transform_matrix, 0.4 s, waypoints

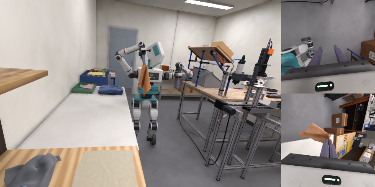R 462 -169 1326, 69 5 -72, 72 -13 68, 4. L 379 256 1084, 14 -1 -99, 99 0 14, 50. Base. Camera 1889 -464 1455, -94 19 -29, 17 98 9
right matrix: 0.058 0.724 0.687 0.462 0.991 -0.126 0.049 -0.169 0.122 0.678 -0.725 1.326; gripper: 0.004
left matrix: 0.005 0.990 0.139 0.379 1.000 -0.004 -0.005 0.256 -0.004 0.139 -0.990 1.084; gripper: 0.050
base: 0.000 0.000 0.000

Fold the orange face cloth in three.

right matrix: 0.056 0.724 0.687 0.462 0.991 -0.124 0.050 -0.169 0.121 0.678 -0.725 1.326; gripper: 0.000
base: 0.007 0.000 -0.038
